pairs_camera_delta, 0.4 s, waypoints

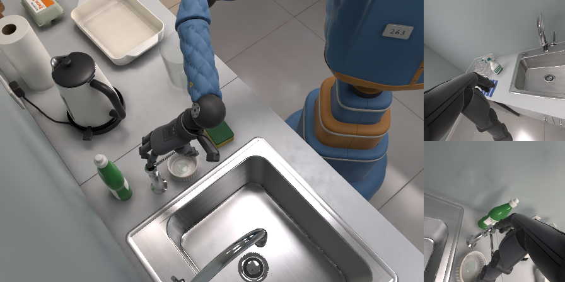R -103 38 973, 3 36 93, -99 15 -3, 96, tips 17 -13 122, 29 104 124, 6 107 125, -18 107 121. L 466 -64 741, 4 45 89, 11 -89 45, 96, tips 17 13 122, 29 -106 123, 6 -107 125, -18 -107 121. Camera 1910, -4 -45 -89

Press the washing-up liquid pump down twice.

R: position x=+0 y=+13 z=+25 thumb thumb_x=+0 thumb_y=+0 thumb_z=+0 index index_x=+0 index_y=+3 index_z=-1 middle middle_x=+0 middle_y=+0 middle_z=+0 ring ring_x=+0 ring_y=+0 ring_z=+0 | L: position x=+0 y=+0 z=+0 rotation rx=+0.0 ry=+0.0 rz=+0.0
